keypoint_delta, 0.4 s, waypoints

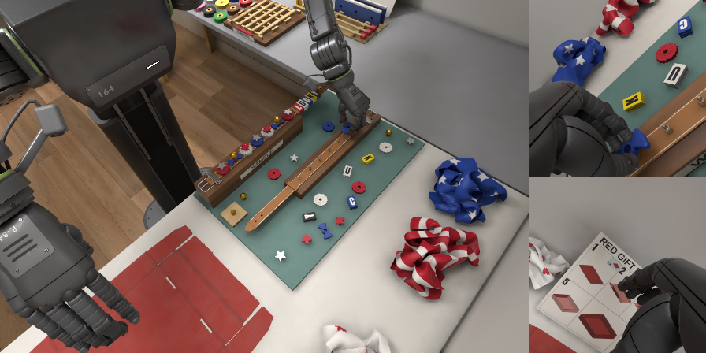R -198 322 92, 0 100 0, 67 0 -74, 81, tips 13 -10 103, 18 89 104, 3 89 105, -11 90 102, -24 88 86. L 167 652 583, 0 100 0, -70 0 72, 9, tips 13 -27 104, 20 -49 106, 6 -49 105, -9 -36 47, -18 -35 43. Base. Camera 723, -8 83 55, 100 9 0

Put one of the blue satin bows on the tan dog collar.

R499500500501500500501500500 L502503501507500495493500507t501492498i500504498m500504499r501501501l500500500 B500500500
